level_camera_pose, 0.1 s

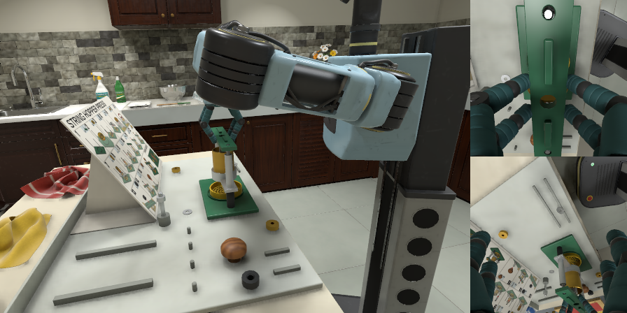R -29 127 976, -8 97 -25, 95 0 -31, 112, tips 18 -66 131, 19 66 131, -19 66 131, -19 -66 131. L -42 187 685, 0 100 0, 98 0 21, 30, tips 18 23 131, 19 -23 131, -19 -23 131, -19 23 131. Base. Camera 377, -1 34 94, 100 4 0
R493532494492597475595500469112t500500500i500500500m500500500r500500500 L490547421500600500598500521030t500500500i500500500m500500500r500500500 B500500500

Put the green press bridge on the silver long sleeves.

L490548421500600500598500521015t500485495i500525489m500525490r500477491
